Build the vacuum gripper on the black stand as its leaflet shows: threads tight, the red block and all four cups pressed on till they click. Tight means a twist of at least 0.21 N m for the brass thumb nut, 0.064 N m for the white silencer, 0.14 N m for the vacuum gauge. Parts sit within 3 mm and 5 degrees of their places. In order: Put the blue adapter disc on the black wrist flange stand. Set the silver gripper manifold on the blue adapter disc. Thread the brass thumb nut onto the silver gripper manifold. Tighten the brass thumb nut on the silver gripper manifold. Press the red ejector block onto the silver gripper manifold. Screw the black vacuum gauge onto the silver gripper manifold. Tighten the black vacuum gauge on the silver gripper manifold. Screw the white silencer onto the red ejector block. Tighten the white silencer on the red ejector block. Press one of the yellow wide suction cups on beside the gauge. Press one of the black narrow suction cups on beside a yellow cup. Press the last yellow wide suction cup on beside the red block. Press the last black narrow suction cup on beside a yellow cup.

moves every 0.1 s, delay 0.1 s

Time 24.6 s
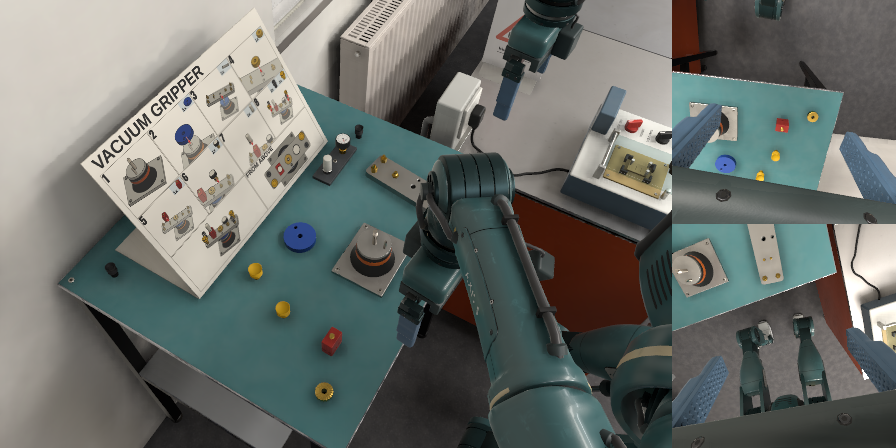C556 R568642406501600499559501581110e635601442 L535654326499600502439502421110e543591253

hold
B504502500
B515508500
B529515500
B540522500
B547525500
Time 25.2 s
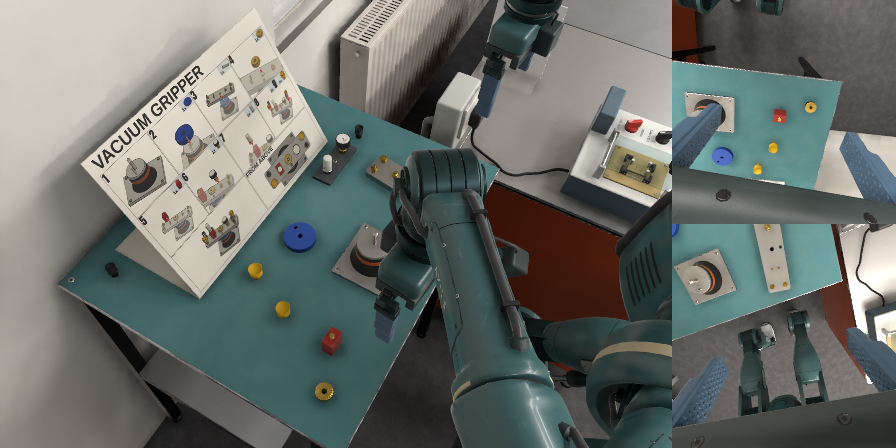C556 R556642408500600499559501581110e623601444 L522654328499600502439501421110e531591255

B549526500
B544524500
B536519500
B524513500
hold
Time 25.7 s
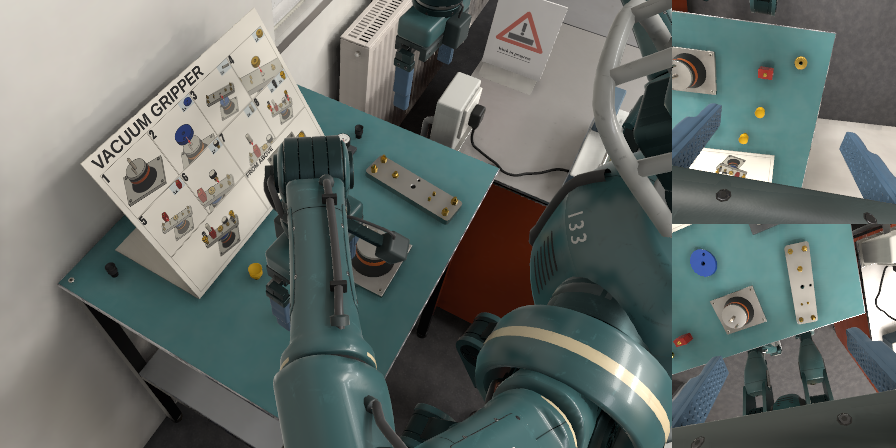C556 R530642411501600499559500581110e598601447 L497654331500600502439502421110e507591258

hold
hold
hold
hold
hold
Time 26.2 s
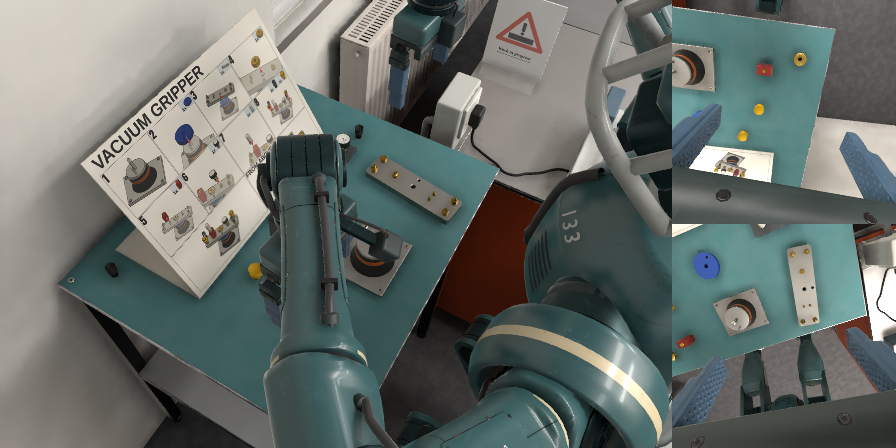C556 R532642411501600499559501581110e599601447 L498654331500600502439502421110e507591258

hold
hold
L499500499
L497499497501499500500
L495498495501498500500
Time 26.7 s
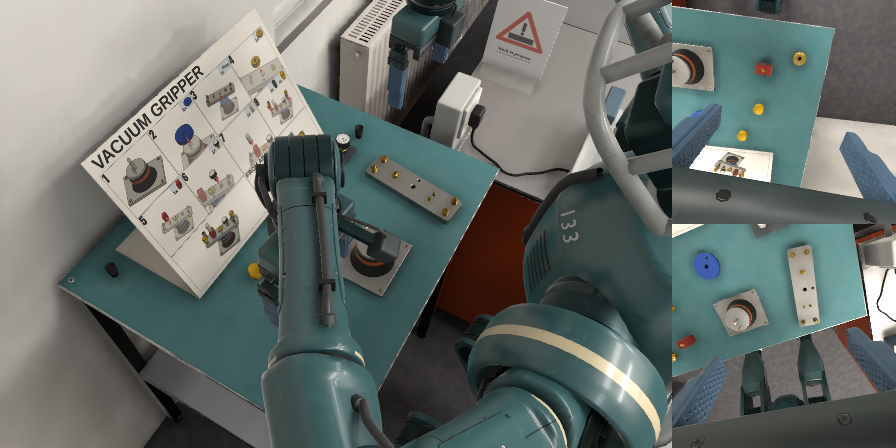C556 R532642411501600499559501581110e599601447 L498654330499600503439502420110e507591257

L492498493502497500500e504503490
L489498490503497501500e506504486
L487498487504496501500e507508483
L486498484504495500500e507511481
L485498483505495499500e507514479
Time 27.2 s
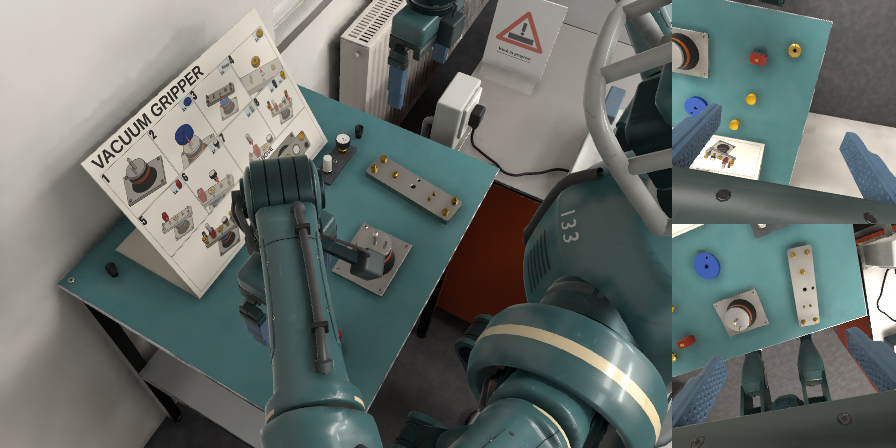C556 R532642411501600499559501581110e599601447 L491653324499600510446508416110e510595249

L484500481506495499500e507517477
L485502480506495499500e507520476
L486505481507496499500e507523477
L486508482508497498500e506527478
L487511484508498497500e503531481
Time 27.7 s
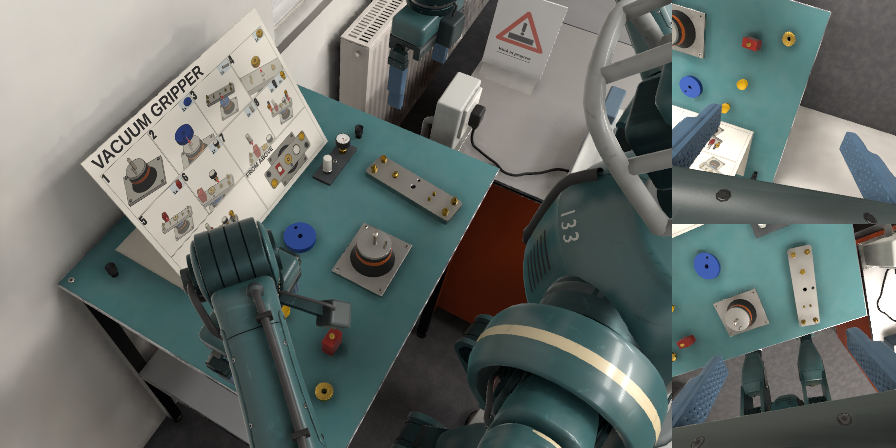C556 R532642411501600499559501581110e598601447 L483655314501597524453521415110e514608237

L489513488508499496500e500534484
L492516492509501496500e498537488
L494519498509503496500e496538491
L496521505508505496500e491540497
L498522512508507496500e487538503
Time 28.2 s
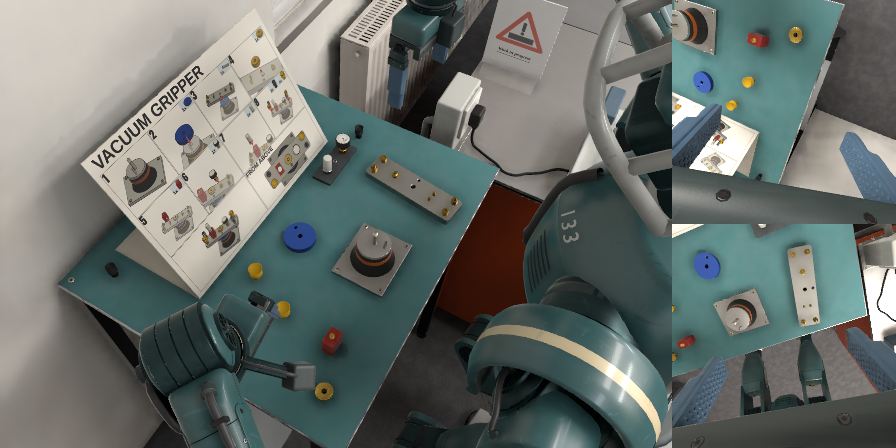C556 R532642411501600499559501581110e598601447 L480664312509592538452537421110e512628231

L501522518508510496500
L503521524507512497500e481536514
L506519530506514498500e478534520
L508516535505516500500e476527526
L510514538503518501500e475520529
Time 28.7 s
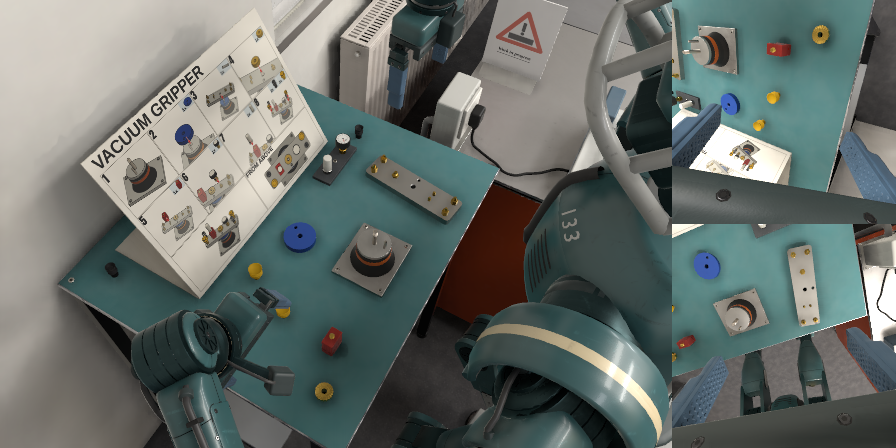C556 R532642411501600499559501581110e598601447 L482675328525586545435549442110e501646240

L512511539502519502500e475515533
L514508539501519504500e476509535
L514507536500519506500e478501535
L515505534498519507500e479495536
L514503532497519508500e481492537
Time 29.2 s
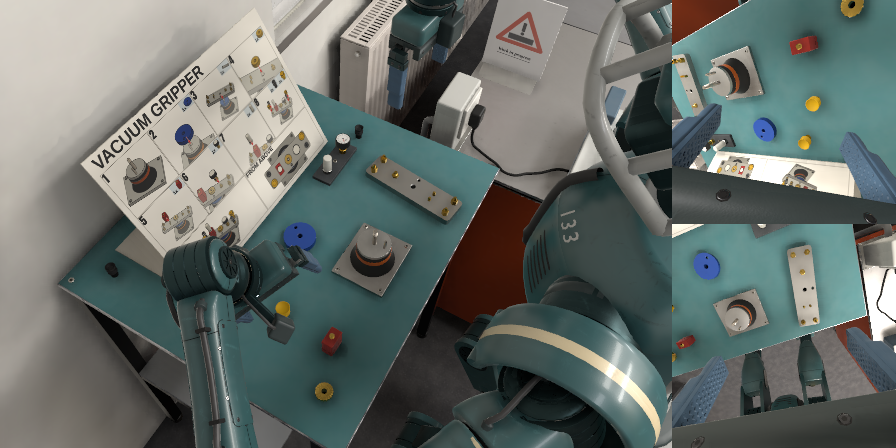C556 R532642411501600499559500581110e598601447 L488679346531588535416543467110e488649259

L512502528496518509500e484488535
L511502525496517510500e487482533
L509501521495516511500e489479533
L507500518495515511500e491478530
L504500514494513510500e494481527
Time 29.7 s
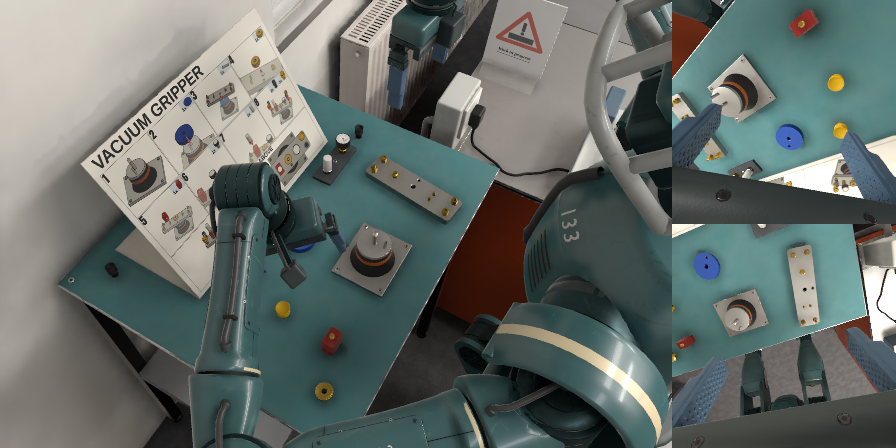C556 R532642411501600499559501581110e598601447 L493680360521596516403522496110e481640278

L502498511494511510500e497478525
L501499509495510510500e499477521
L499499507495508509500e500481518
L498497505496506508500e500485514
L498499503497505507500e501487512
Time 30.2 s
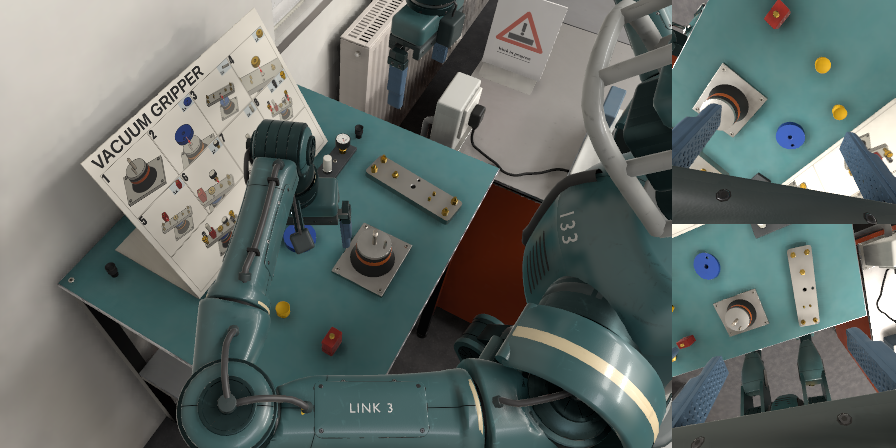C556 R532642411501600499559501581110e598601447 L493679363507600505401507509110e480630289

L499499503497504505500
L499499502498503503500
hold
hold
L500500500
hold
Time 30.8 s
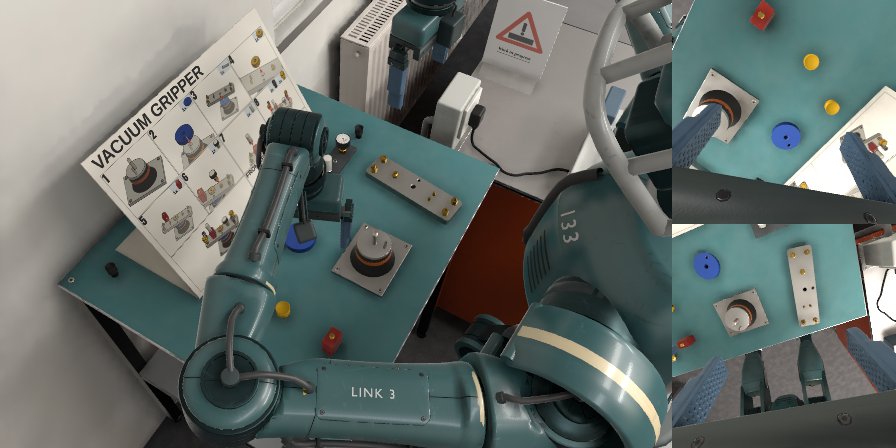C556 R532642411501600499559501581110e598601447 L492679364502600502401502513110e481627291

hold
R503503500 L499505504500500500470
R506508500 L499511510
R511514501 L498519518e500504518
R517520501 L496526525
R522525501 L495531529
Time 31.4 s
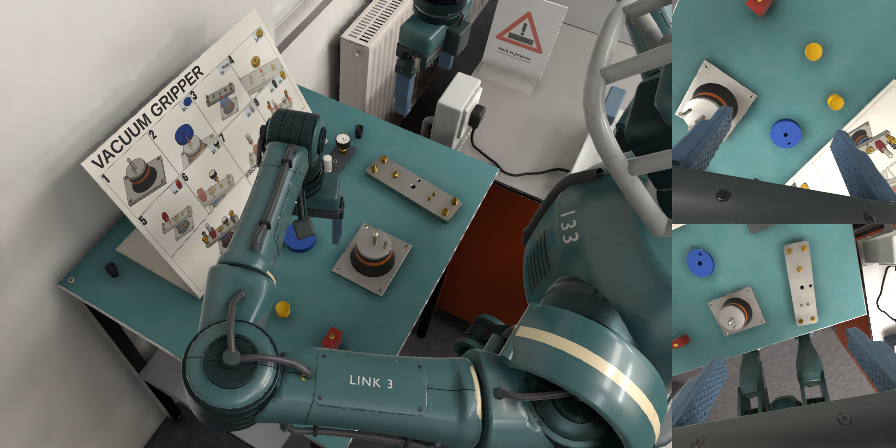C556 R538649411501600499559500581110e602604450 L491688373502600501401502513080e481630298

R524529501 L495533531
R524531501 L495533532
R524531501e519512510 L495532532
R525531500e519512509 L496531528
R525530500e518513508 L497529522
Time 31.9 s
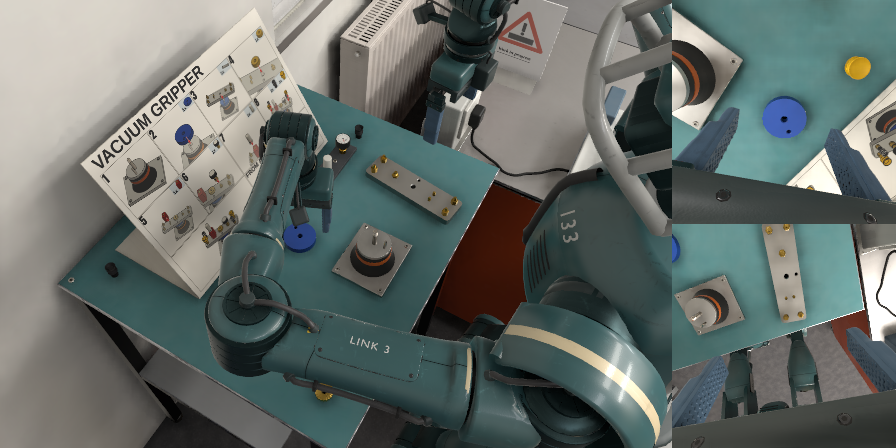C556 R550664411500600499559501581110e612611456 L489704388502600501401502513080e483639315

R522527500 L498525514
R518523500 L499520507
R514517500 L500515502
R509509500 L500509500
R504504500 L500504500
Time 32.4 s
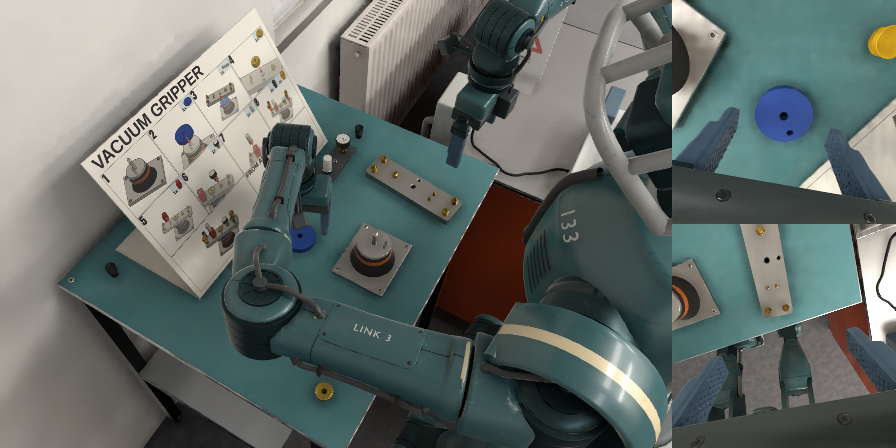C556 R559675411500600499559501581110e619617459 L488714392502600502401502513080e485644319

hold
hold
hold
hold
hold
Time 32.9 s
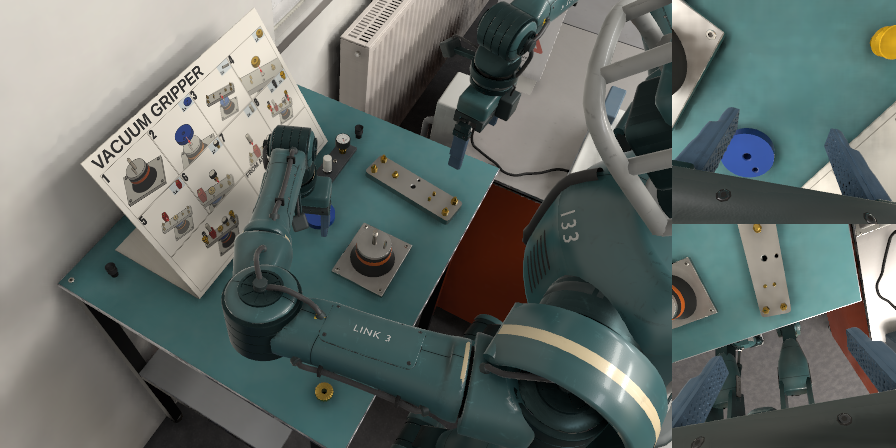C556 R559675411501600499559501581110e619617459 L488714392502600502401502513080e485644319

L502500503
L505500508
L510500515
L513501521e509499521
L515502523
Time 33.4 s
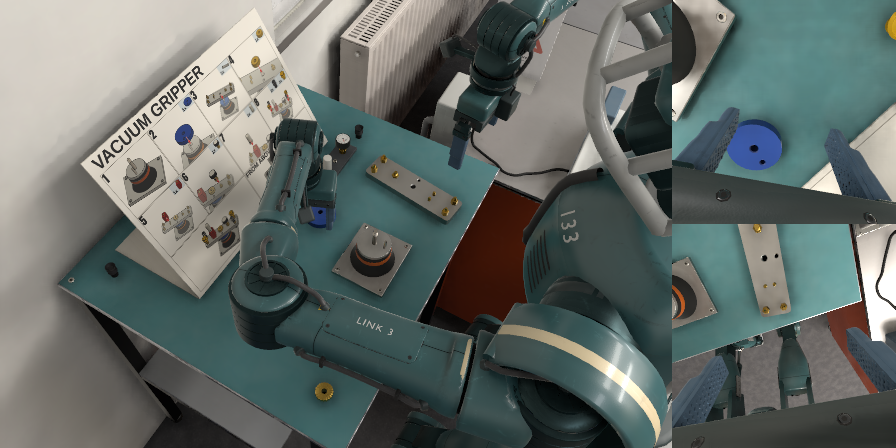C556 R559675411501600499559501581110e619617459 L492714398502600502401502513080e487645325

L514502522
L511505515
L507509509
L503512504
L501512501
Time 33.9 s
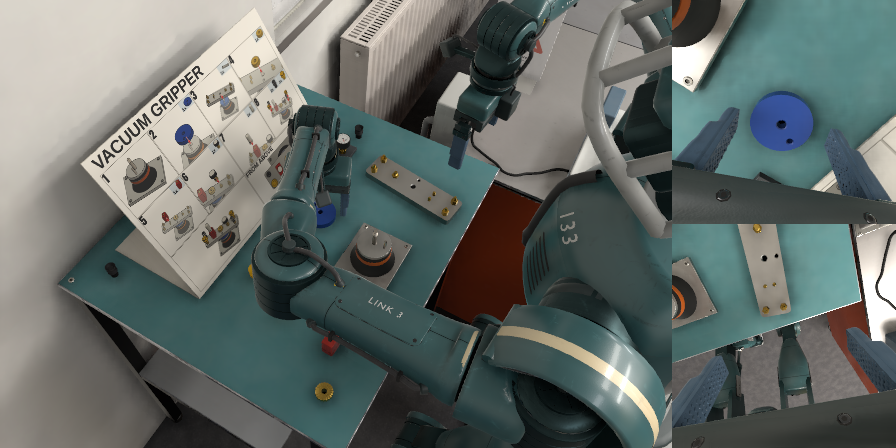C556 R559675411501600499559501581110e619617459 L497718405502600502401502513080e492647333

L499509500
L499505500
L500502500
hold
hold
L500500500
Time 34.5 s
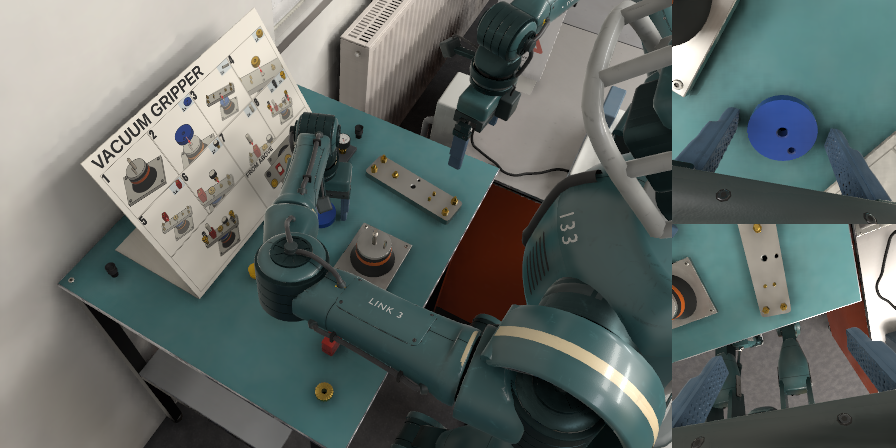C556 R559675411501600499559501581110e619617459 L497721405502600502401502513080e492649333

L500501500499500501495
hold
L500500500500500500495
L500500500500500500495
L500500500500500500495
L501500500500500500495
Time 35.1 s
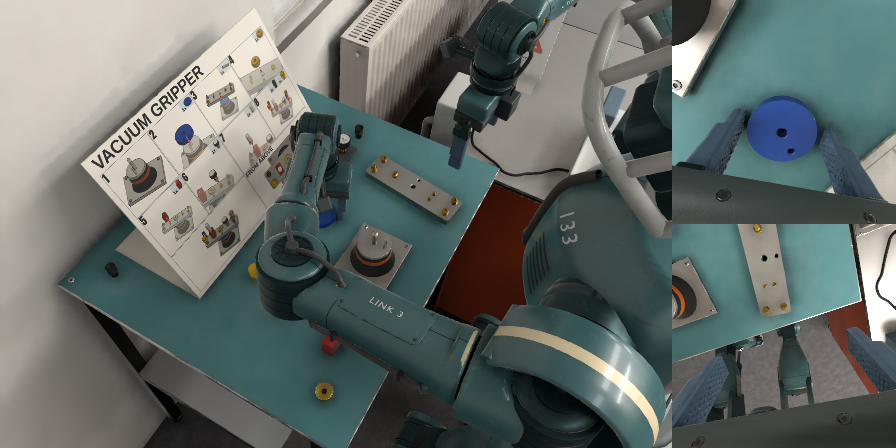C556 R559675411501600499559501581110e619617459 L497721405501600501401501513067e492649334

L500500500500500500495
L500500500500500500495
L500500500500500500495
L500500500500500500495
hold
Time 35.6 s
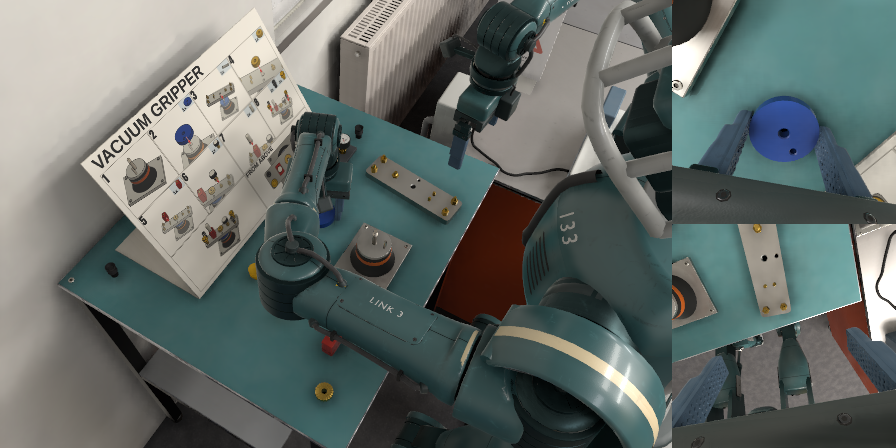C556 R559675411501600499559501581110e619617459 L497721405501600501401501513058e492649334

hold
L500500500500500500495
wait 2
L500496500500502500500
L500492499500504500500
L500487499500506500500
L500483499500510500500
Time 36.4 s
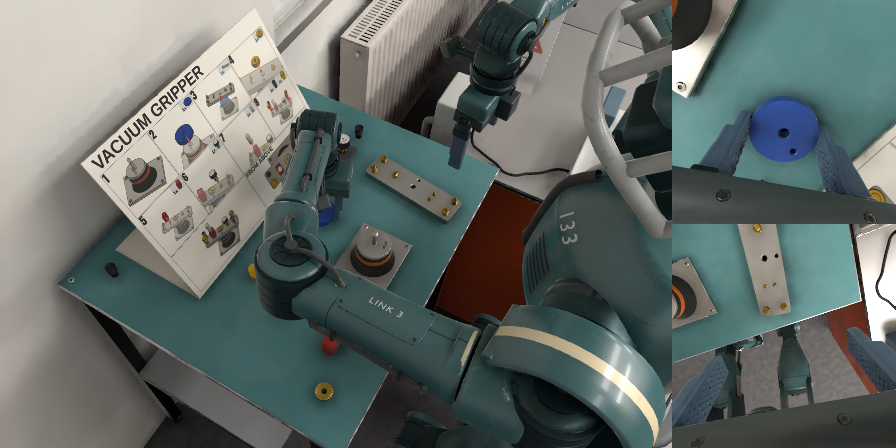C556 R559675411501600499559501581110e619617459 L497717405501600501402501521058e492647333

L502482498500513500500e497487496
L503482497500516500500
L504482496500518500500
L505483495500519500500
L504484496500518500500
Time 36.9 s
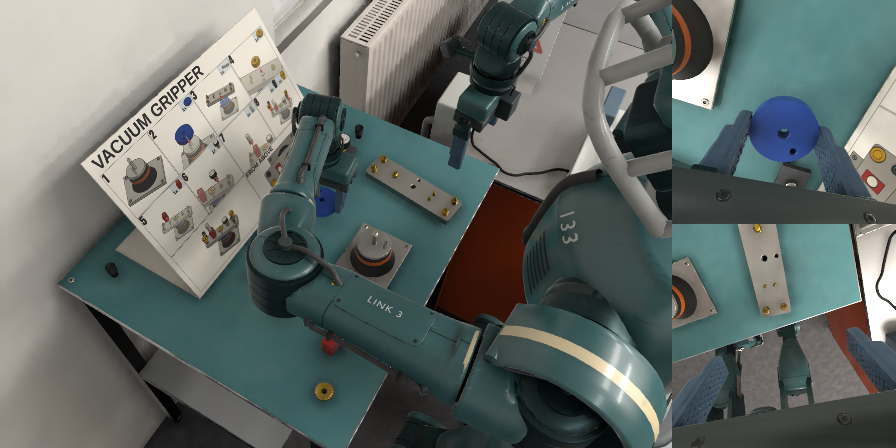C556 R559675411501600499559501581110e619617459 L498707403501600501414501550058e490641331

L504484497499518500500
L505483496499519500500
L505483496500519500500
L505483496500519499500e498488495
L504483496500519499500
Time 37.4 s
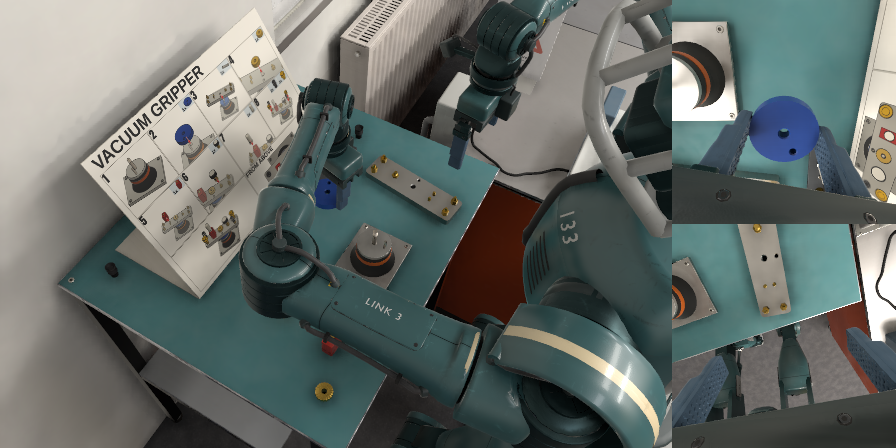C556 R559675411501600499559501581110e619617459 L501698402502600500437501578058e489637329

L504484495500518500500
L505486494500518500500
L506490493500519500500
L506495493500519500500
L507498493500519500500
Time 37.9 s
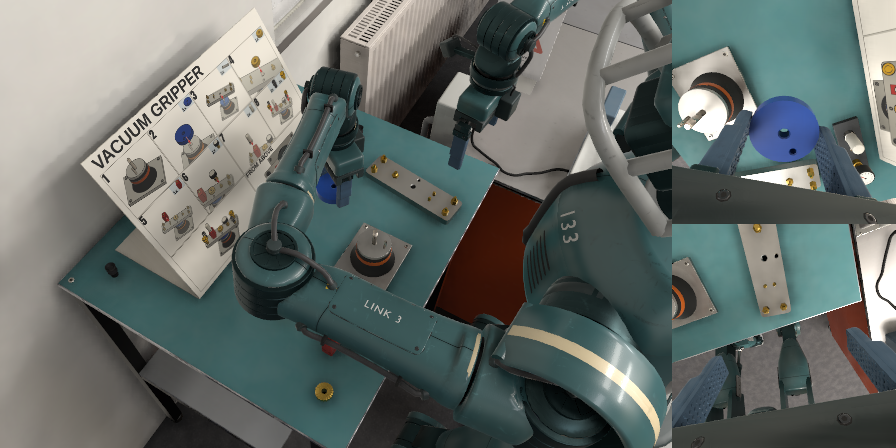C556 R559675411501600499559501581110e619617459 L503692399502600500468501595058e488634326

L508500493500519500500
L508501492500518500500
L508501492499518500500
L508500493499519500500e499496497
L508500493500519500500
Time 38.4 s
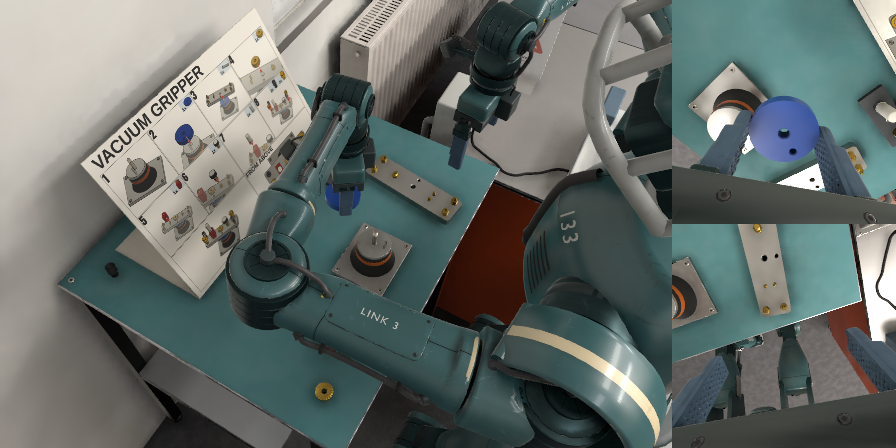C556 R559675412501600499559501581110e619617459 L508693395501600498504502600058e487634324

L507499492500519500500
L507499492500519500500
L507500492500519500500
L508500492500518499500
L508500493500518499500
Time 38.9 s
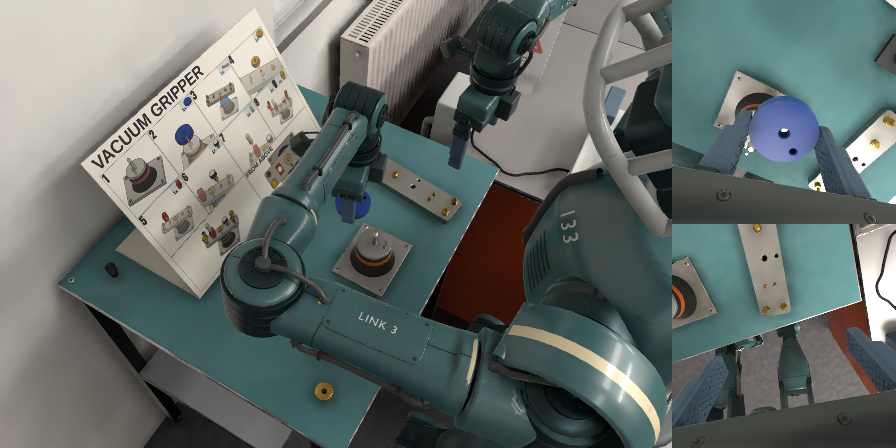C556 R559675411501600499559501581110e619617459 L512692392501600498535501594058e485634321

L508500493500519500500
L508500492500519500500
L508500492500518500500
L508500492500519500500e499498497
L507500492500519500500e499495496
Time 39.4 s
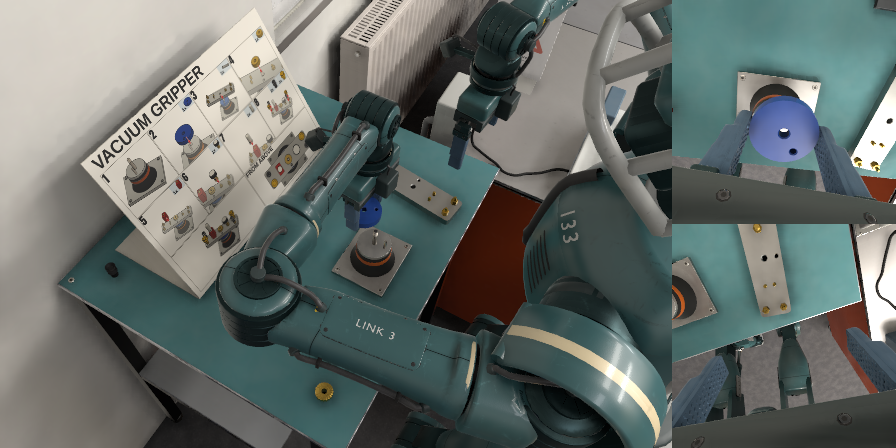C556 R559675411501600499559501581110e619617459 L517693388500600498566501576058e485634319

L507500492500519500500e499499497
L508500493500518500500e499500497
L507502494500517500500e499503498
L505505495500516500500e499505498
L503507497500514500500e500503500
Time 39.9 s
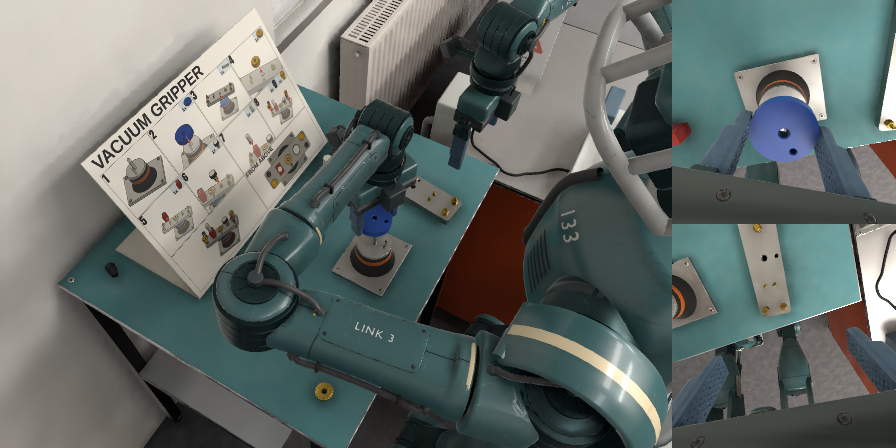C556 R559675411501600499559501581110e619616459 L521694384500600498588501547058e484635317

L502508499500511500500
L500506500500507500500
L500505500500505500500
hold
hold
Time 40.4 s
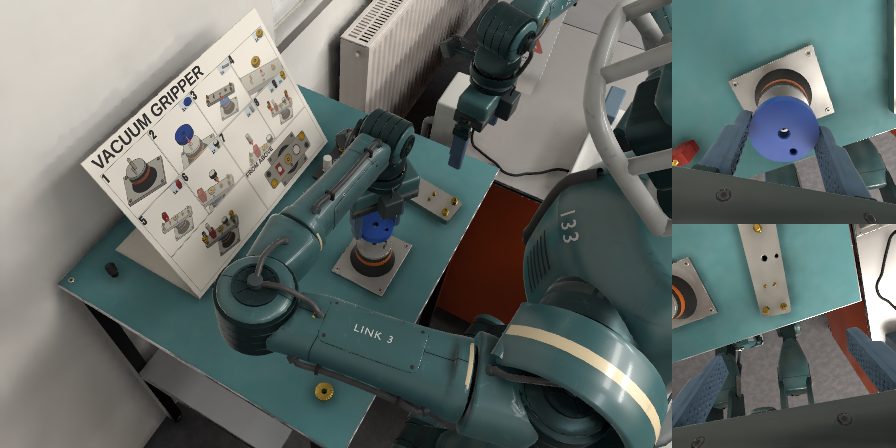C556 R559675411501600499559501581110e619617459 L521697384499600498593501538058e484636317

hold
L500501500
L500502499
L500503498
L500502498
hold
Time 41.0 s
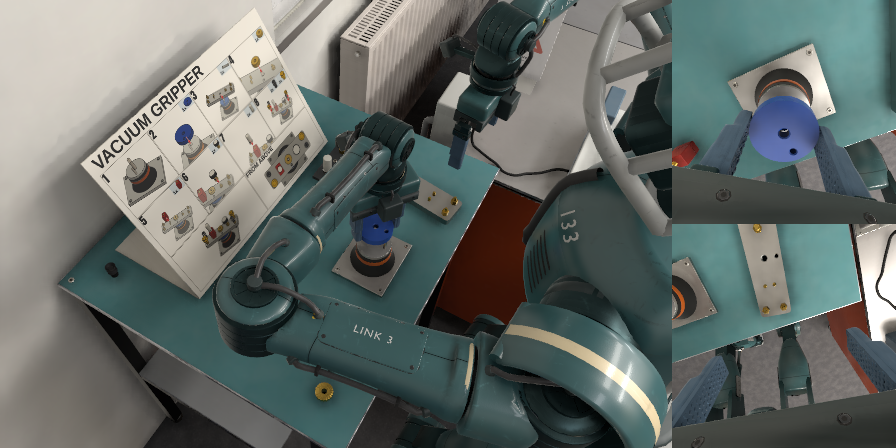C556 R559675411501600499559501581110e619617459 L521698384499600498593501538058e484637317

hold
L501501500
L501502500
L501503500
L500504500
L500504500
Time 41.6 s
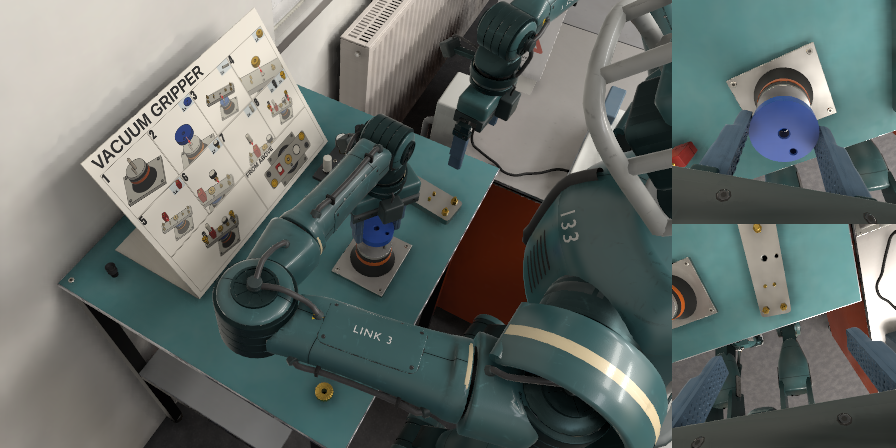C556 R559675411501600499559501581110e619617459 L522699384499600498593501538058e484637317

L499503500
hold
hold
hold
L500502500
L500504500
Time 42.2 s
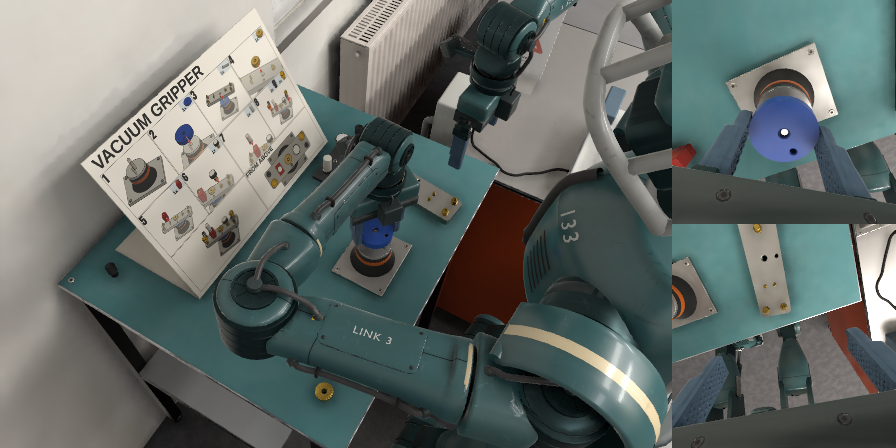C556 R559675411501600499559501581110e619617459 L521700384499600498593501538058e484638317

L500505500
L501505500
L500505500
L500505500
hold
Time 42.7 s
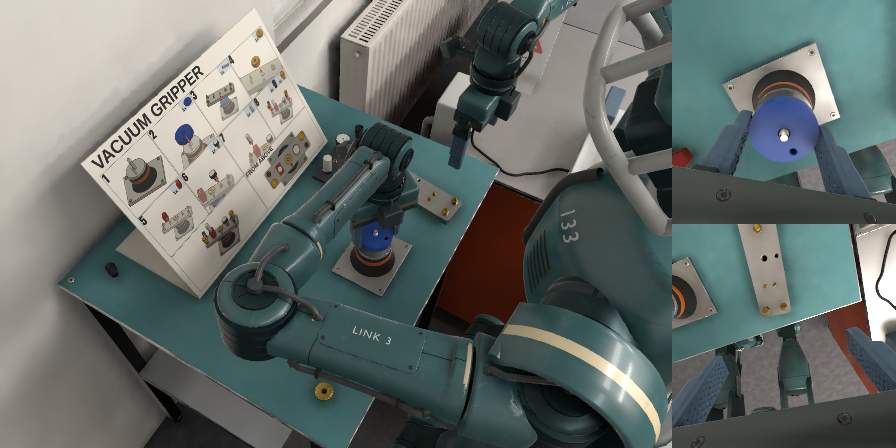C556 R559675411501600499559501581110e619617459 L522703384499600498593501538058e484639317

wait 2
L499500500
L499501499
L500504500
L500506500499500500500
L500507500
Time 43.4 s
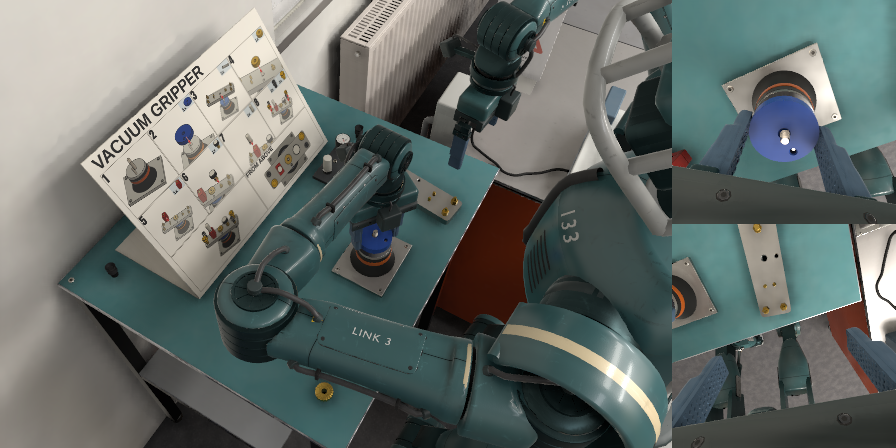C556 R559675411501600499559501581110e619617459 L521704384499600498593501538058e484640317

L500506500
L500504500
L500503500
hold
hold
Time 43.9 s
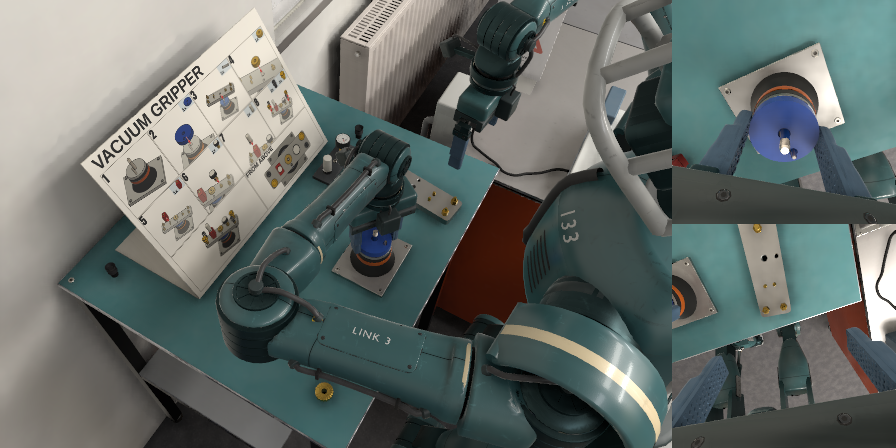C556 R559675411501600499559501581110e619617459 L521707384499600498593501538058e484642317

hold
L500500500500500500516
hold
hold
hold
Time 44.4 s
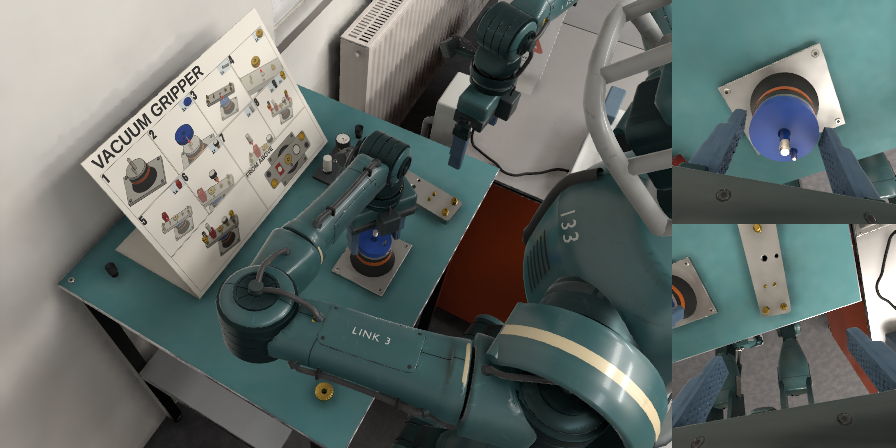C556 R559675411501600499559501581110e619617459 L521707384499600498593501538074e484642317

L500497500
L500493500500499500500
L500486500500497500500
L500478500500495500500
L498475496500492500500
